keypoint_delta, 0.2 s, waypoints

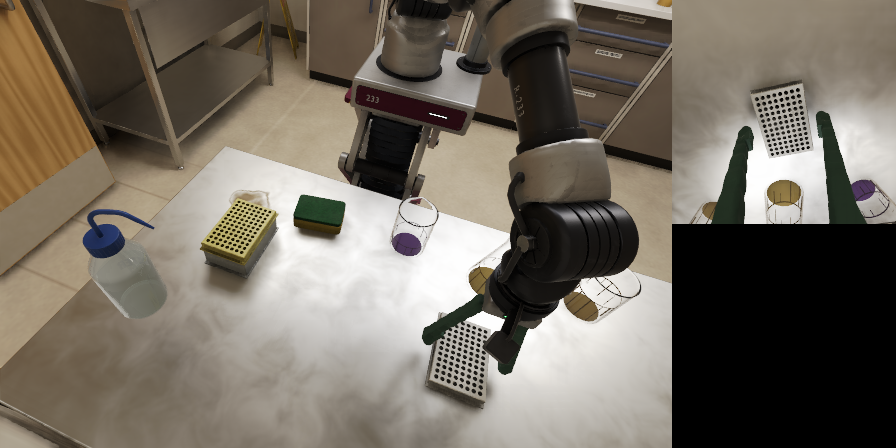R 230 494 201, -1 100 0, -93 -1 36, 96. Camera 1409, 6 75 66, 100 -7 0

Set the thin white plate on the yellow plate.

R500514499501499500501499500
